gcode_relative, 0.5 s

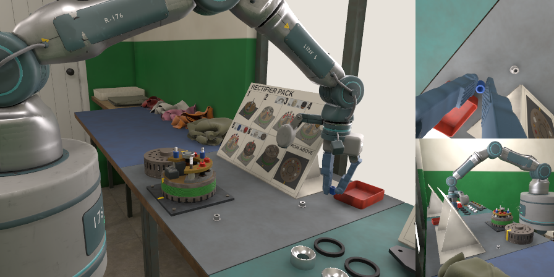R 718 97 51, 0 0 -100, -76 65 0, 14. Camera 328 -632 399, 10 96 -27, 99 -11 0

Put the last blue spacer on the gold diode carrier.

G91 G1 X-50.5 Y10.3 Z47.3 A0.0 B0.3 C-8.2 S9.8
